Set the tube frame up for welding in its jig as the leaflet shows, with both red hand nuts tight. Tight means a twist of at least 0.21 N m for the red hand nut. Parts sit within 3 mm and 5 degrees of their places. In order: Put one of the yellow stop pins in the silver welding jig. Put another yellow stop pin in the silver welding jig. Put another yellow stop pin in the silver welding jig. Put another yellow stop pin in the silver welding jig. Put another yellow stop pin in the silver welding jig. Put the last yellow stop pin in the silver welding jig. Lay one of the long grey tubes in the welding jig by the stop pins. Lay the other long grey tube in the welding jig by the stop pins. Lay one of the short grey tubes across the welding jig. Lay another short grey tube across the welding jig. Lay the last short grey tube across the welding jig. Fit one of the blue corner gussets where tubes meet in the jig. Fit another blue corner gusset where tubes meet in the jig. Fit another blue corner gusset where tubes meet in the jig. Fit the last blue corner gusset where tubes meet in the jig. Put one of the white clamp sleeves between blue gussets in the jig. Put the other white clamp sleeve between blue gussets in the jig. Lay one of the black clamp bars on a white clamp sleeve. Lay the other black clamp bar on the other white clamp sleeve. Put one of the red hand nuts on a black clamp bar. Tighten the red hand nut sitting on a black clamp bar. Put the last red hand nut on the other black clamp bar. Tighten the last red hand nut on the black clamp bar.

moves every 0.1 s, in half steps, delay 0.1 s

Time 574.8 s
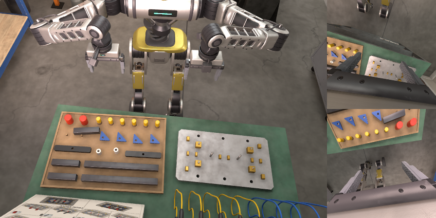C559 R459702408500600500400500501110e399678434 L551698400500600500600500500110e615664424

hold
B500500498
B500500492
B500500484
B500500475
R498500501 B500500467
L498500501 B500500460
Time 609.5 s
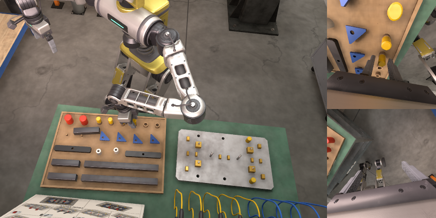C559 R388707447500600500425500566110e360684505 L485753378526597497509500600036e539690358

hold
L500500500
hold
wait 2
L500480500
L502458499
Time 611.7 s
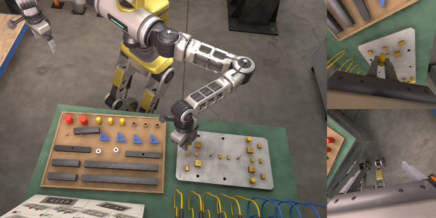C559 R388707447500600500425500566110e360684505 L542735341519597483565500576019e585680398

L590500441500532500500
L593498442499530498500
L592498444499530498500
L587510444498532501500e501508497
L576528447498532501500
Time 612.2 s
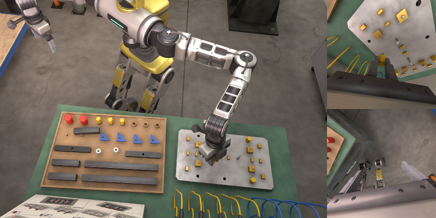C559 R388707447500600500425500566110e360684505 L566735326514597479583500555019e588680403

L553546461499520498500
L531556478499508498500
L512548490
L503532497
L500518500
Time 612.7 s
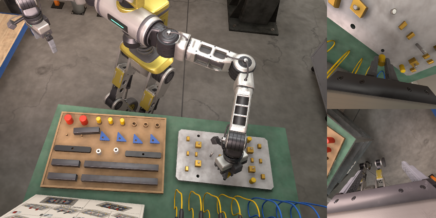C559 R388707447500600500425500566110e360684505 L580746317511597476591500542019e586681400

L498514501
hold
hold
hold
L499502498
L501506497
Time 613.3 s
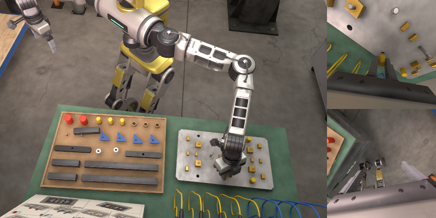C559 R388707447500600500425500566110e360684505 L580749317511597476591500542019e586681400

L501510497
L501510497
L501508497
L502510499
L502514499
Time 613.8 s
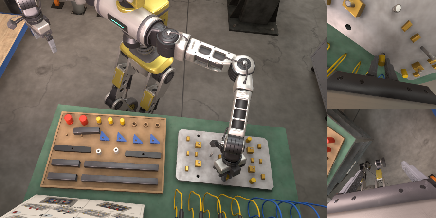C559 R388707447500600500425500566110e360684505 L580751316511597476591500542019e586681399

L502500499
hold
hold
hold
hold
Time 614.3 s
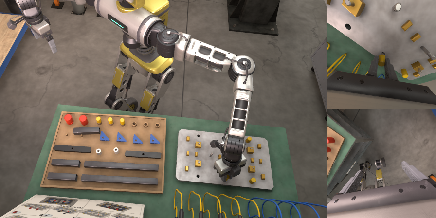C559 R388708447500600500425500566110e360684505 L580751316511597476591500542019e586681399

hold
L500496500
L500494500
L500494500
hold
hold
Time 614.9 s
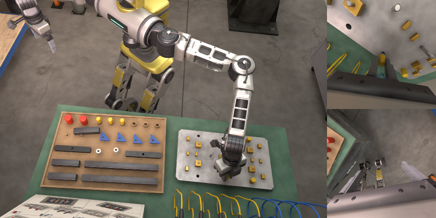C559 R388707447500600500425500566110e360684505 L580750316511597476591500542019e586681399

hold
L500502500
L501504504
L501506504
L503506501
L500508500
L501510502
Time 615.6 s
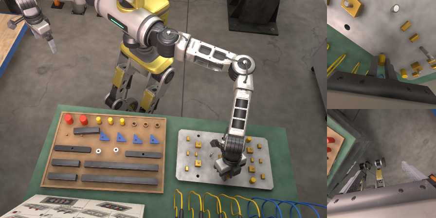C559 R388707447500600500425500566110e360684505 L580751317511597476591500542019e586681399

L501510502
L500510500
L500508500
L500508500
L500506500
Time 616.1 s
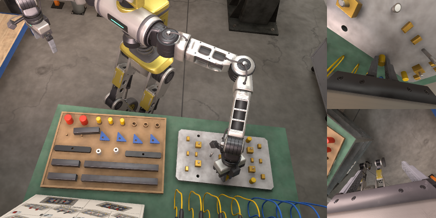C559 R388707447500600500425500566110e360684505 L580754317511597476591500542019e586681398

hold
L500502500
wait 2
L500502500501500502514
L500502500501500502510
hold
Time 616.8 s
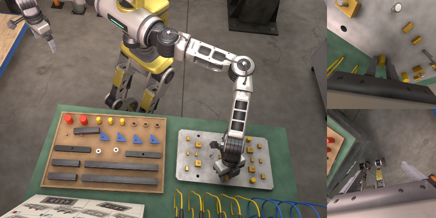C559 R388707447500600500425500566110e360684505 L580754317510597477591501542033e585681398

hold
L500490500
L500472500
L495454506
L481442512502500499500
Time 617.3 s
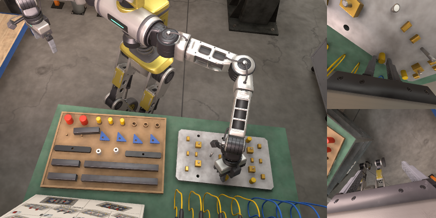C559 R388707447500600500425500566110e360684505 L580751317510597476591501542029e586681399

L457446524504500501500e507500517
L431464540505500503500e507504517
L413480550505500503504
L406492554507500502500
L403500553507500502500
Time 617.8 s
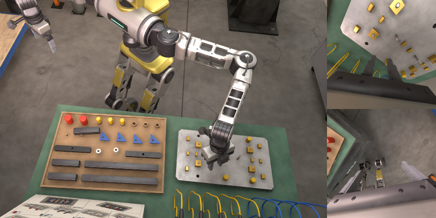C559 R388707447500600500425500566110e360684505 L562740328509598480591500542033e588679403

L403502551508500504500e496504489
L403502551508500504500e492506481
L402500549508500504500e489504472
L403500551508500504500e486502467
L403500553506500505500e482502462
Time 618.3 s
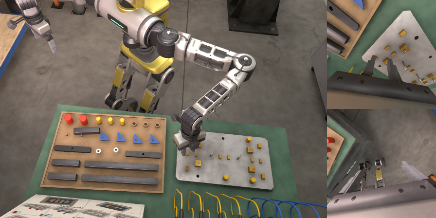C559 R388707447500600500425500566110e360684505 L538740340507599486591500542033e586680400

L406502554507500502500e478504455
L405500552507500502500
L405500552508500504504
L405500552506500505500
L403502553506500505497
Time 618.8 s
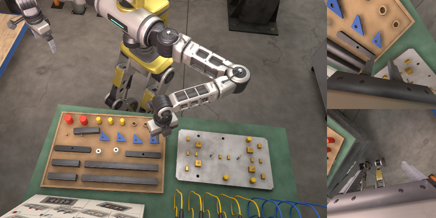C559 R388707447500600500425500566110e360684505 L513740355504600491591500542037e579681387

L403504553508500504500
L405504552508500504500
L404502555507500502500
L406500554505500503500e407504435
L407498550505500503500
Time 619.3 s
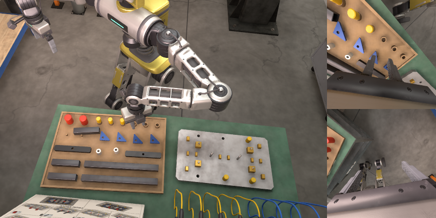C559 R388707447500600500425500566110e360684505 L487741370502600497591499542034e560683368

L421498541505500503505
L442502530505500503500
L468504518503500503497
L488502508
hold
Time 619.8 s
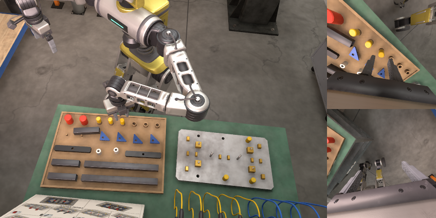C559 R388707447500600500425500566110e360684505 L471741378500600500591500542036e541684358

L500500500
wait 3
L500516500
L499532503
L499542503
L498544501
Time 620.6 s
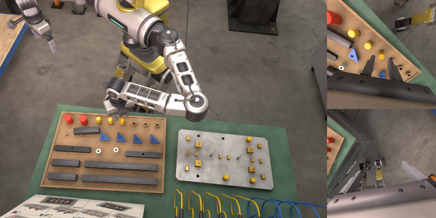C559 R388707447500600500425500566110e360684505 L471746379500600500591500542036e540686358

L500536500
L502524499
L502514499
L500508500
L500504500
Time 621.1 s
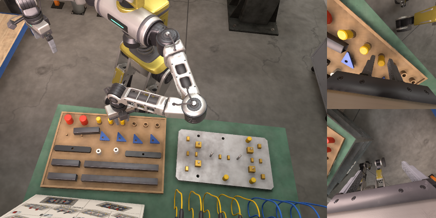C559 R388707447500600500425500566110e360684505 L471753378500600500591500542036e540688358

L500502500
hold
L500500500500500500464
hold
hold
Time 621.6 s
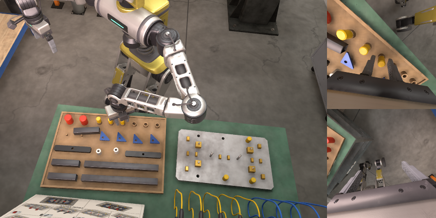C559 R388707447500600500425500566110e360684505 L471753378500600500591500542021e540689358

hold
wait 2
L500480500
L504456499
L517434493
L535424485500502500500
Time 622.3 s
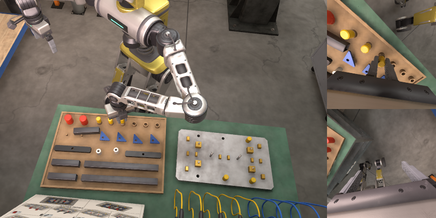C559 R388707447500600500425500566110e360684505 L472749378500600500591500542019e541687358

L564436476500506500500
L588458466500510500500
L601480462502510499500
L605492461501510497500
L606498465499508498500
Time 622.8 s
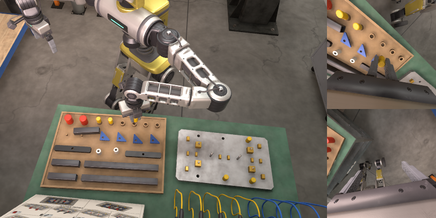C559 R388707447500600500425500566110e360684505 L490735371499600500593501537019e562682369

L608500471
L611502480500496500500e576498602
Re501502497 L614500488499486498500e565504608
L615498492499480498500e552504607
L613498494500478500500e541500605
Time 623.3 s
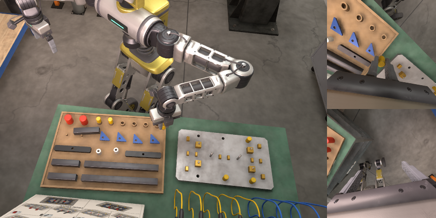C559 R388707447500600500425500566110e360685505 L522735364500600500592500539019e587681401

L611500495500484500500e528500598
L610502495499492498500e518498586
L612502497e511496576
L612500497499502498500e507500569
L611500499500506500500e504502560
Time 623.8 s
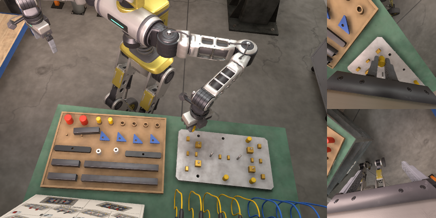C559 R388707447500600500425500566110e360685505 L552735363500600500588500548019e592681425

L609502502500508500500e501502550
L607512502499508498500e499500538
L601528500499506498500e501502525
Re500502500 L573546500499504498500e500510513
L544558499e499516503
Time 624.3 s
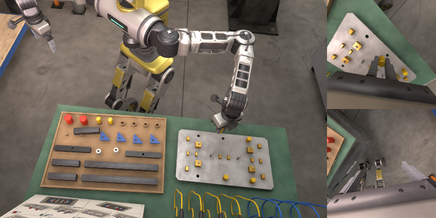C559 R388707447500600500425500566110e360685505 L580739363499600500590501543019e592682434

L518548499
L503530497
L497518499
L498514501
L500508500
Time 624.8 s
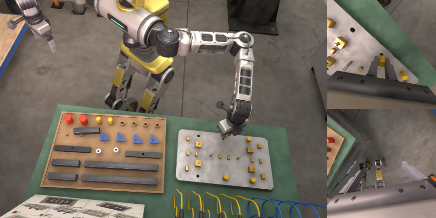C559 R388708447500600500425500566110e360685505 L584749362500600500591500542019e592684434

hold
hold
hold
L498502501
L496506501503500501500
L496508501
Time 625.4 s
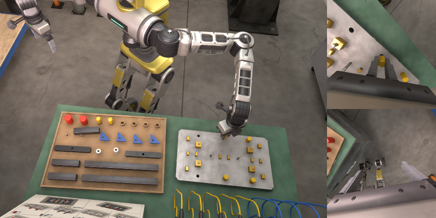C559 R388707447500600500425500566110e360685505 L584750362500600500591500542019e592684433

L498508501500500500500
L500508500
L500510500
L500514500
L500510500
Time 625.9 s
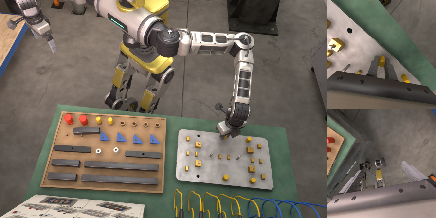C559 R388707447500600500425500566110e360685505 L584753363500600500591500542019e592684433

L497508499
L497508499
hold
hold
L499502498500500500515
L497502499500500500510
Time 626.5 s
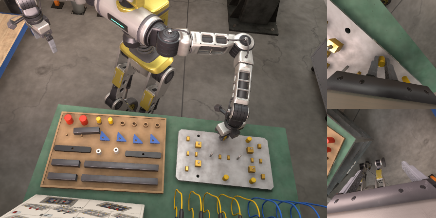C559 R388707447500600500425500566110e360685505 L584755363500600500591500542019e592685432

hold
L501500502
L503496501
L500478500e500502506
L497460499
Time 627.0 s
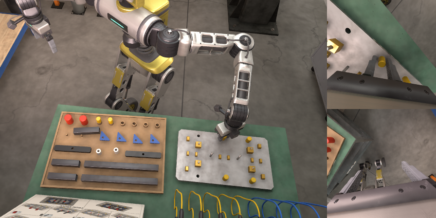C559 R388707447500600500425500566110e360685505 L583755362500600500591500542029e592685432

L481444500
L461438502
L429452501e501492491
L406472500e502502479
L393490500
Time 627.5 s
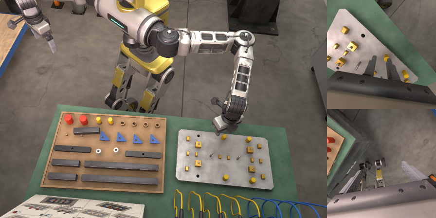C559 R388707447500600500425500566110e360685505 L575742363500600500591500542029e592682432

L391498498
L389500501
L389498501e494504433
L389498501501506502500e488508422
L389498501501516502500e481504412
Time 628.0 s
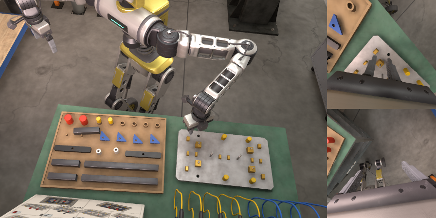C559 R388707447500600500425500566110e360685505 L546740363501600500591499542029e591682418

L389500501501524502500e472500404
L389500501499530503500e458500398
L389500505500530500500
L388500511500530500505
L388500518501524502500
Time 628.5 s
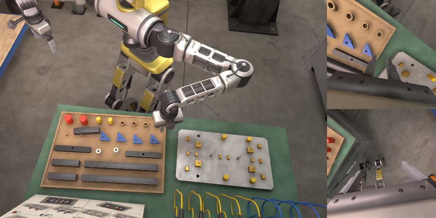C559 R388707447500600500425500566110e360685505 L516740364500600500598500522029e582682391

L391500521501518502500
L392500523501514502500
L393502525499512503500
L394502529498514501500e392496429
L395502532500514500500e384496437
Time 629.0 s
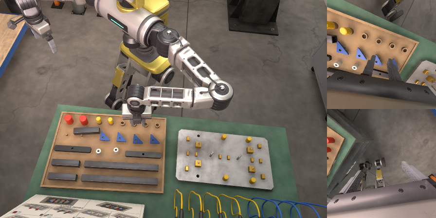C559 R388707447500600500425500566110e360685505 L484740370500600500600500504034e552682363

L395500532501512502504e383496453
L403500530501512502500e391500467
L425502523501510502500e415498482
L451504517500508500500
L476502510500506500500
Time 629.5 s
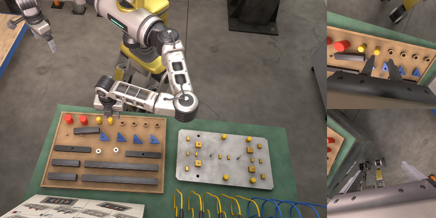C559 R388708447500600500425500566110e360685505 L461740378500600500600500494038e529681356

hold
L500500500501500502503
hold
L500500500500500500495
hold
